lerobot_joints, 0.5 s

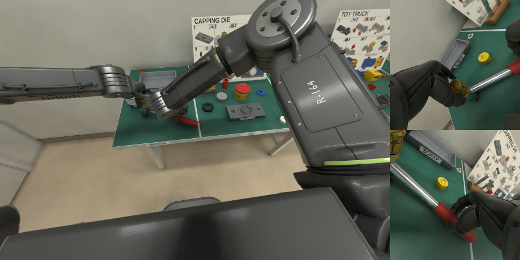R joints 111 0 -127 101 71 -71 129, 496 18 36, 0 0 -100, 92 -40 0, 19, tips 13 22 104, 20 53 105, 6 54 105, -9 36 47, -18 35 43. L joints 111 44 -120 115 54 -58 71, 547 155 99, 8 13 -99, -98 20 -5, 27, tips 12 -12 104, 12 -66 105, 6 -36 60, -9 -35 51, -18 -33 47. Torso joints 584. Base. Camera 123 -8 491, 54 -7 -84, -13 -99 0
{"right_j1.pos": 110.8, "right_j2.pos": 0.4, "right_j3.pos": -127.0, "right_j4.pos": 101.4, "right_j5.pos": 71.0, "right_j6.pos": -71.0, "right_j7.pos": 129.4, "right_grip.pos": 23, "right_thumb_x.pos": 13.1, "right_thumb_y.pos": 21.8, "right_thumb_z.pos": 103.8, "right_index_x.pos": 20.2, "right_index_y.pos": 53.0, "right_index_z.pos": 105.3, "right_middle_x.pos": 5.9, "right_middle_y.pos": 53.5, "right_middle_z.pos": 104.5, "right_ring_x.pos": -8.6, "right_ring_y.pos": 35.8, "right_ring_z.pos": 46.8, "right_little_x.pos": -18.1, "right_little_y.pos": 34.8, "right_little_z.pos": 42.7, "left_j1.pos": 110.7, "left_j2.pos": 43.7, "left_j3.pos": -119.7, "left_j4.pos": 114.7, "left_j5.pos": 54.0, "left_j6.pos": -58.5, "left_j7.pos": 71.2, "left_grip.pos": 34, "left_thumb_x.pos": 11.9, "left_thumb_y.pos": -11.6, "left_thumb_z.pos": 104.4, "left_index_x.pos": 12.5, "left_index_y.pos": -66.4, "left_index_z.pos": 105.5, "left_middle_x.pos": 5.7, "left_middle_y.pos": -36.5, "left_middle_z.pos": 59.5, "left_ring_x.pos": -8.6, "left_ring_y.pos": -34.8, "left_ring_z.pos": 51.0, "left_little_x.pos": -17.9, "left_little_y.pos": -32.9, "left_little_z.pos": 47.4, "t1.pos": 584.0, "forward.pos": 0.0, "left.pos": 0.0, "turn_left.pos": 0.0}

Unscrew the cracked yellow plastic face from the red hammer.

{"right_j1.pos": 110.5, "right_j2.pos": 0.3, "right_j3.pos": -127.1, "right_j4.pos": 101.2, "right_j5.pos": 70.8, "right_j6.pos": -70.9, "right_j7.pos": 129.5, "right_grip.pos": 5, "right_thumb_x.pos": 16.3, "right_thumb_y.pos": 39.4, "right_thumb_z.pos": 98.3, "right_index_x.pos": 18.6, "right_index_y.pos": 43.7, "right_index_z.pos": 102.4, "right_middle_x.pos": 5.3, "right_middle_y.pos": 46.5, "right_middle_z.pos": 101.9, "right_ring_x.pos": -8.7, "right_ring_y.pos": 36.0, "right_ring_z.pos": 46.5, "right_little_x.pos": -17.5, "right_little_y.pos": 34.0, "right_little_z.pos": 43.5, "left_j1.pos": 112.3, "left_j2.pos": 46.9, "left_j3.pos": -121.3, "left_j4.pos": 109.9, "left_j5.pos": 71.1, "left_j6.pos": -43.1, "left_j7.pos": 34.8, "left_grip.pos": 34, "left_thumb_x.pos": 12.2, "left_thumb_y.pos": -11.7, "left_thumb_z.pos": 104.4, "left_index_x.pos": 12.4, "left_index_y.pos": -66.7, "left_index_z.pos": 105.5, "left_middle_x.pos": 5.7, "left_middle_y.pos": -36.6, "left_middle_z.pos": 62.2, "left_ring_x.pos": -8.5, "left_ring_y.pos": -34.5, "left_ring_z.pos": 54.5, "left_little_x.pos": -18.1, "left_little_y.pos": -33.0, "left_little_z.pos": 49.4, "t1.pos": 583.7, "forward.pos": 0.2, "left.pos": 0.1, "turn_left.pos": 0.0}
